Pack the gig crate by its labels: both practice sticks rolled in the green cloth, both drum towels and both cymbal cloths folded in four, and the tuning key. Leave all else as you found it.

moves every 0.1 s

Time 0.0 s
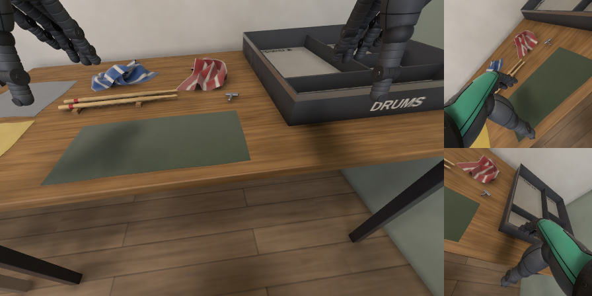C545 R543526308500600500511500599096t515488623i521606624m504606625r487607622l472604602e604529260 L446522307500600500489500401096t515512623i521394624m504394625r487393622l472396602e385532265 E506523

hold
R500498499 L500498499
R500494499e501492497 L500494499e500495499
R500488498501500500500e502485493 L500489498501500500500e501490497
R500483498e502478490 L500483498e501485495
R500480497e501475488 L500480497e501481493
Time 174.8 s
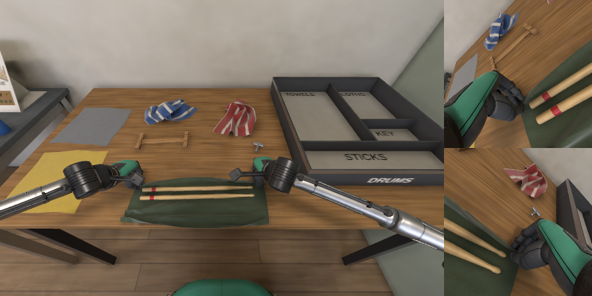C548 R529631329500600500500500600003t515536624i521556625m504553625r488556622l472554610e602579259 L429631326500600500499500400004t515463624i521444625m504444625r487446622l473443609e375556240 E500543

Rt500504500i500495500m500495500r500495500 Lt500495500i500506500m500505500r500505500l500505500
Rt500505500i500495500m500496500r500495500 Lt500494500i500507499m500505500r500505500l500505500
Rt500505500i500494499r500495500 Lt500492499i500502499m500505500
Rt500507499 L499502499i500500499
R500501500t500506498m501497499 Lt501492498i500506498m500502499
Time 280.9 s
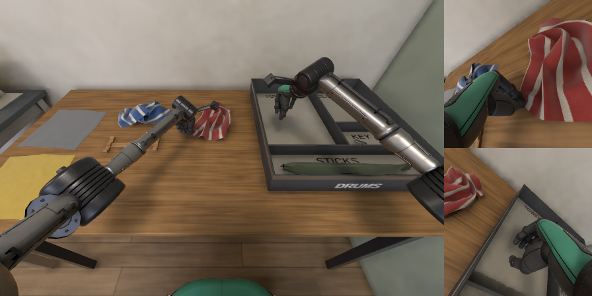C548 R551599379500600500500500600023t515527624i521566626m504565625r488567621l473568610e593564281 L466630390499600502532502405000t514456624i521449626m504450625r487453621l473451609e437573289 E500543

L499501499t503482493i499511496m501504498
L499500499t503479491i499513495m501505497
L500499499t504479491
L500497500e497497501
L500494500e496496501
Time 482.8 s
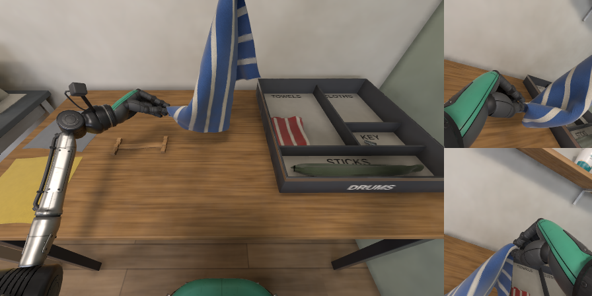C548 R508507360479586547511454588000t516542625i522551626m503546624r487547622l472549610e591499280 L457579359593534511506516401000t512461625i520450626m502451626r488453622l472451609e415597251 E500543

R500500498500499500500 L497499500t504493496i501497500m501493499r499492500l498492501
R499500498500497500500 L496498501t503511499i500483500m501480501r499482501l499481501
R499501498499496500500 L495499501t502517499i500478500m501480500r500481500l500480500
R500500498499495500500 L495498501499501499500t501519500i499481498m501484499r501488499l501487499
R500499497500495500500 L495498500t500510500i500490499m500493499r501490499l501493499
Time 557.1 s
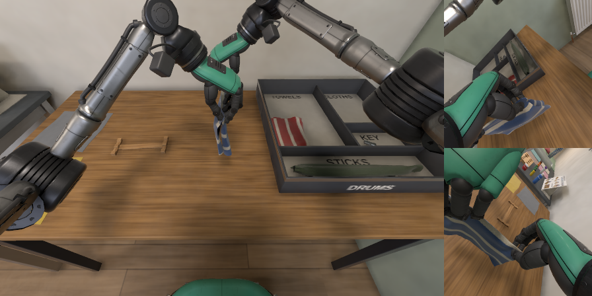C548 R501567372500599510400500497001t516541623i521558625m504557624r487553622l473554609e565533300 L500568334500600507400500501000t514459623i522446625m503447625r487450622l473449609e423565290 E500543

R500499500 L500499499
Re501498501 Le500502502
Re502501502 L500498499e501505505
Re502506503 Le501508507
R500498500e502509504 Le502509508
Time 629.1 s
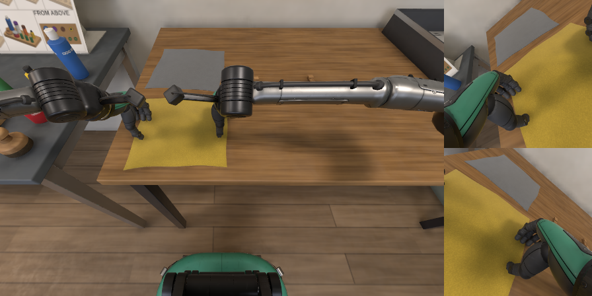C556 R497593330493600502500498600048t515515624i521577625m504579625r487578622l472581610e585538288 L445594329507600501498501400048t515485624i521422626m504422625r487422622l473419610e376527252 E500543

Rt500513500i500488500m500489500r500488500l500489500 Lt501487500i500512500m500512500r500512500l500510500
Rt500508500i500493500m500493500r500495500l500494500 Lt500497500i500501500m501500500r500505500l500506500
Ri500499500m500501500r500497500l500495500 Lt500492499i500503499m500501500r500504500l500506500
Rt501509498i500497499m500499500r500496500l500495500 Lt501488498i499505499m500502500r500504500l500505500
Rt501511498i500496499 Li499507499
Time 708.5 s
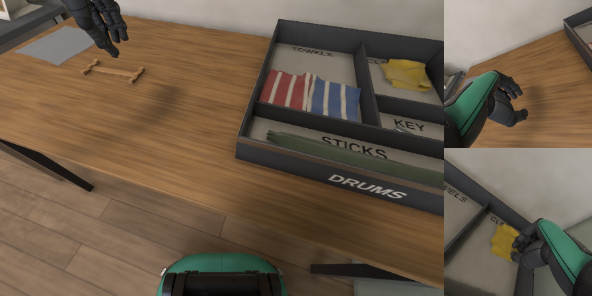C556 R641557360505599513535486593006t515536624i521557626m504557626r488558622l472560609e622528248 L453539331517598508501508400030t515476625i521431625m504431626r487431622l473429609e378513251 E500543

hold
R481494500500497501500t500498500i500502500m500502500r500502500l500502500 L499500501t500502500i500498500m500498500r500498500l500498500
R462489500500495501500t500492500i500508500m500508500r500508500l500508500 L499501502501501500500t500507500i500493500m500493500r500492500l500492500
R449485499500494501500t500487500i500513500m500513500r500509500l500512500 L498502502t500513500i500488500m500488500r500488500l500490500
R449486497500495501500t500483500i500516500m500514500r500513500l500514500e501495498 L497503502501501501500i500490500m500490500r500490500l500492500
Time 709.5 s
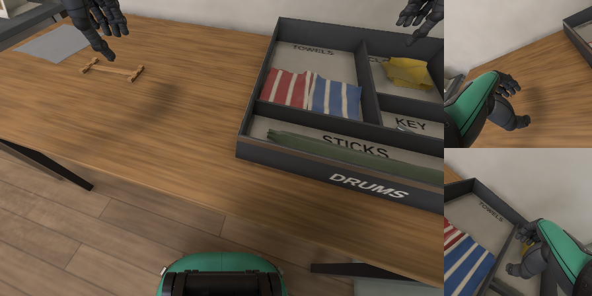C557 R601546357499599515522486597056t515511624i521582626m504582626r488582622l472584609e622525248 L452540332516598510498510401056t515489625i521418625m504418626r487418622l473415610e377514251 E500543

R448494496500496502500 L499503502
R448496496500496502500 L499503502500501501500
R448497495500496502500e493495514 L499502502
R448498494500496502500e492494515 L499501502
R448498494500496502500e491495516 L499501502500501500500
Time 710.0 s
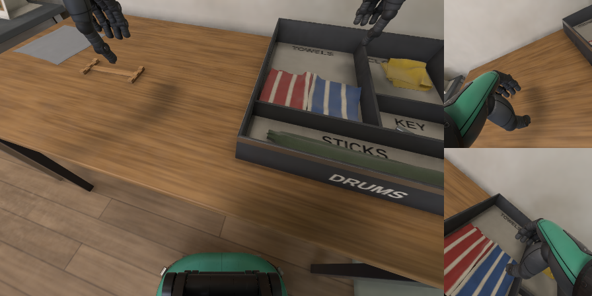C556 R574545355496599515515486598056t515511624i521582626m504582626r487583622l472585609e619524255 L451542334515598510497510401056t515489625i521418625m504418626r487418622l473415610e377514251 E500543

R447500493500497502500e490497518 L500502502
R446499494500497503500e488496520 L500502502
R446499493500497503500 L500503502501501501500
R445497494500497503500 L499501502
R444497492500497502500 L500500502
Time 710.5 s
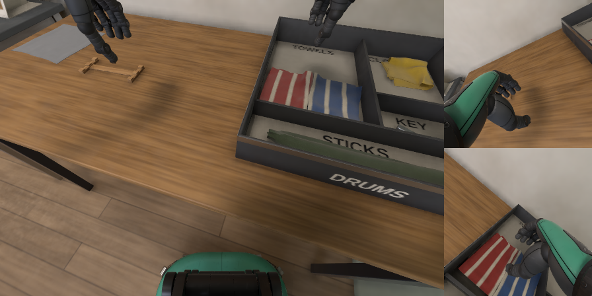C557 R550544352491598515511486598056t515511624i521582626m504582626r487583622l472585609e613522265 L451542334514598510495511401056t515489625i521418625m504418626r487418622l473415610e378514251 E500543

R443498491500497502500 L500501502500501500500
R444500490500497502500e477494524 L500502502
R448501491500498502500e476493522 L500502502
R466501494500499502500 L500501501
R486500497
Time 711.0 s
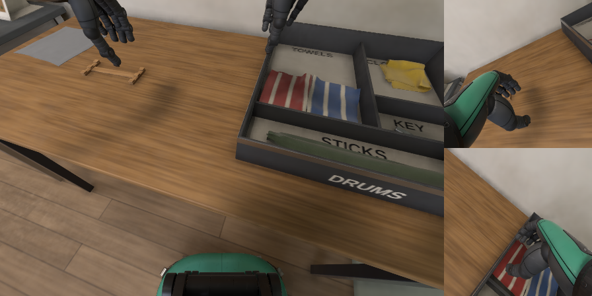C556 R524545349487598514508486599056t515511624i521582626m504582626r488583622l472585609e602521277 L451545336515598510494511401056t515489625i521418625m504418626r487418622l473415610e378515252 E500543

hold
R502500500
hold
hold
hold
B500503499
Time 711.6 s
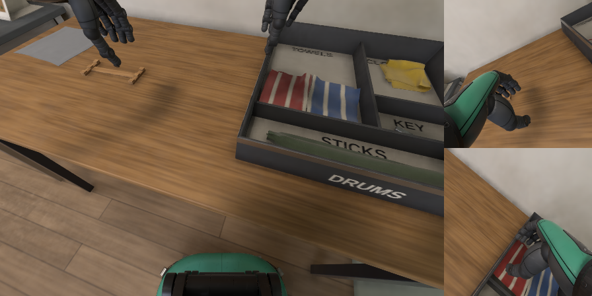C556 R524546349487598514508487599056t515511624i521582626m504582626r488583622l472585609e602521277 L451544336515598510494511401056t515489625i521418625m504418626r487418622l473415610e378515252 E500543

B501508498
B503514497
B504521496
B504527495
B505533493
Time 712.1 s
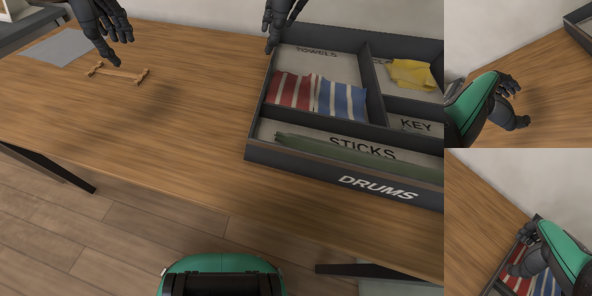C556 R524546349487598514508487599056t515511624i521582626m504582626r488583622l472585609e601521277 L451544336514598510494511401056t515489625i521418625m504418626r487418622l473415610e377515252 E500543

B506538492
B507544490
B508549489
B509554488
B510559488
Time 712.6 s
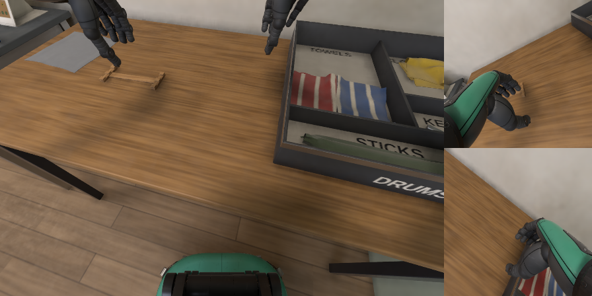C556 R524546349487598514508487599056t515511624i521582626m504582626r488583622l472585609e601521277 L451544336514598510494511401056t515489625i521418625m504418626r487418622l473415610e377515252 E500543

B511563487
B512567486
B512569485
B512572485
B512575484
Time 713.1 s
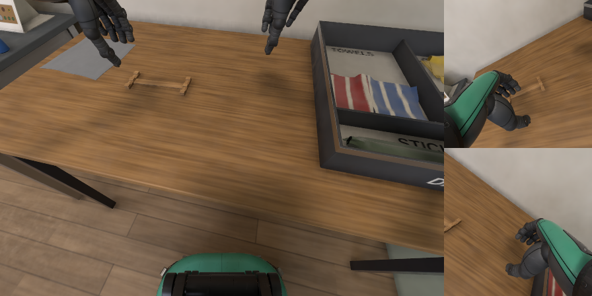C556 R524546349487598514508487599056t515511624i521582626m504582626r488583622l472585609e599521277 L451544336514598510494511401056t515489625i521418625m504418626r487418622l473415610e374515253 E500543

B513577483
B514578483
B514579484
B513580483
B513579483
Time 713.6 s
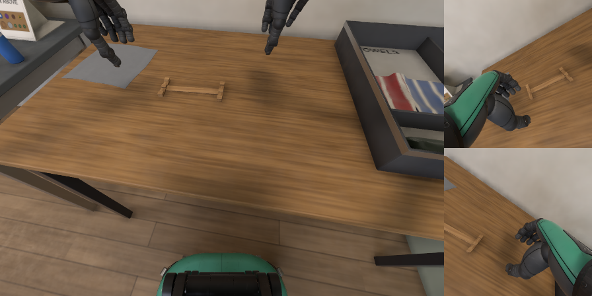C556 R524546349487598514508487599056t515511624i521582626m504582626r488583622l472585609e602521277 L451544336514598510494511401056t515489625i521418625m504418626r487418622l473415610e378515252 E500543

B514578483
B514577484
B513576484
B512573484
B512571485
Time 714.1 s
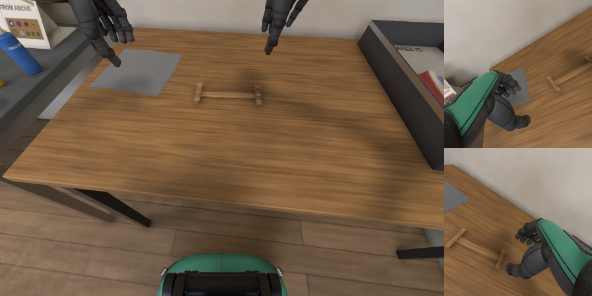C556 R524546349487598514508487599056t515511624i521582626m504582626r488583622l472585609e602521277 L451545336515598510494511401056t515489625i521418625m504418626r487418622l473415610e378515252 E500543

B511568486
B511564487
B510559487
B510555488
B508551489
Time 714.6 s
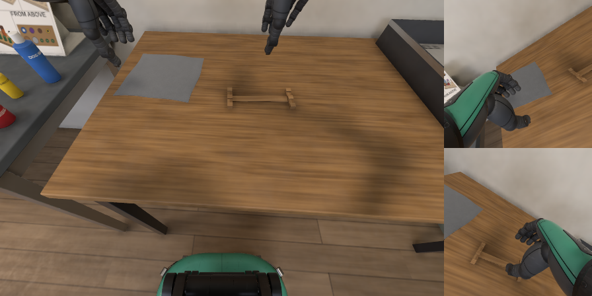C556 R524546349487598514508487599056t515511624i521582626m504582626r488583622l472585609e602521277 L451544336515598510494511401056t515489625i521418625m504418626r487418622l473415610e378515252 E500543

B508546490
B506541491
B506535493
B504529494
B504523495
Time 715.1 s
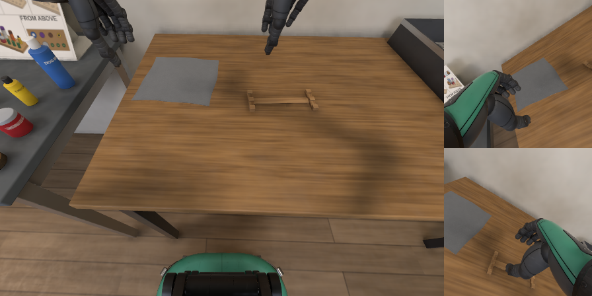C556 R524546349487598514508487599056t515511624i521582626m504582626r488583622l472585609e602521277 L451544336515598510494511401056t515489625i521418625m504418626r487418622l473415610e378515252 E500543

B503517496
B502510498
hold
hold
hold
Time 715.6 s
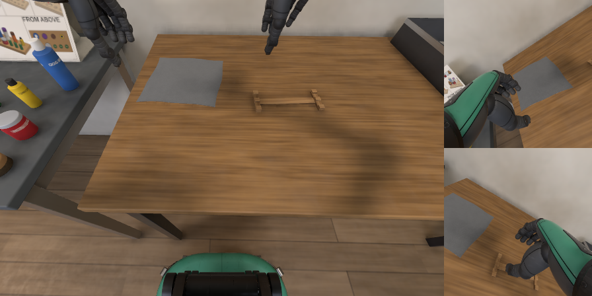C556 R524546349487598514508487599056t515511624i521582626m504582626r488583622l472585609e602521277 L451545336515598510494511401056t515489625i521418625m504418626r487418622l473415610e378515252 E500543

hold
hold
R487506511499501500500 L495506517
R476511522 L492513534499501500500
R469516528498501500500 L488519544499502500500
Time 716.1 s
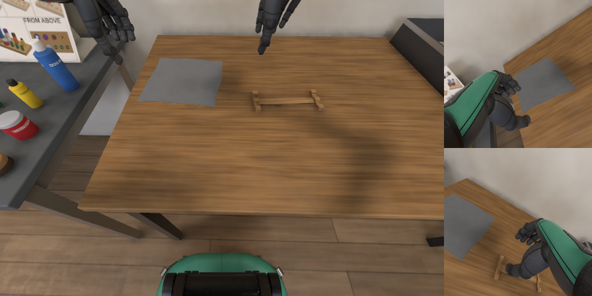C556 R519548353487598513509488599056t515511624i521582626m504582626r488583622l472585609e597521281 L449546342514598509494510401056t515489625i521418625m504418626r487418622l473415610e379515256 E500543

R470517528498501500500 L487520543499502500500
R471518525498502500500 L488519540499501500500e511500519
R473518523 L491519537
R475518522499501500500 L493520535500501500500
R477521522 L494522534
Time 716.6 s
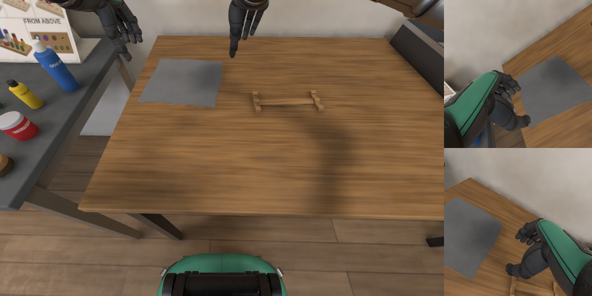C556 R507556364487599510511491599056t515511624i521582626m504582626r488583622l472585609e581524290 L445556360515599507491508401056t515489625i521418625m504418626r487418622l473415610e385517265 E500543

R480520521499501500500 L495522532499501500500
R482520519 L496522529
R485522517499500500500e478506506 L498523527499500501500
R486524516499500500500 L499524525e517505519
R488525517499500500500 L499526526499500502500
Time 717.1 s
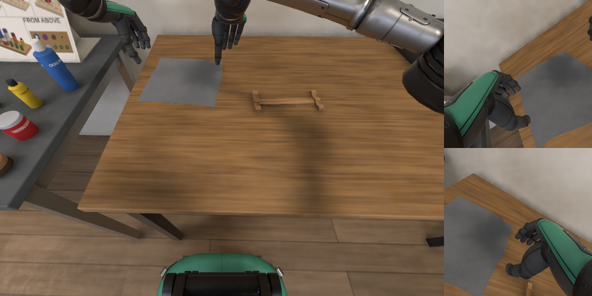C556 R497568375488599507511494599056t515511624i521582626m504582626r488583622l472585609e568528294 L443568376514599504490505401056t515489625i521418625m504418626r487418622l473415610e393520275 E500543

R489526517499500499500 L498526526
R490527515499500499500 L499527523499500502500
R490526513499500498500 L500526519
R493524509 L500523513500500502500
R496521505500500499500 L500521508
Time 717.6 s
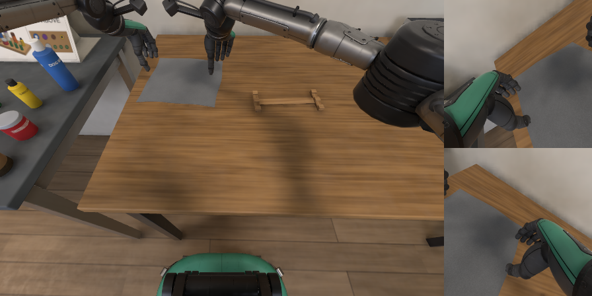C556 R492581382490599504511497599056t515511624i521582626m504582626r488583622l472585609e556533295 L442581387511599502489503401056t515489625i521418625m504418626r487418622l473415610e402525283 E500543

R499519502500500500500 L500518503
R500517501 L500517500
R501515500 L499515499
R501512500 L499512499
R500507500 L500507499
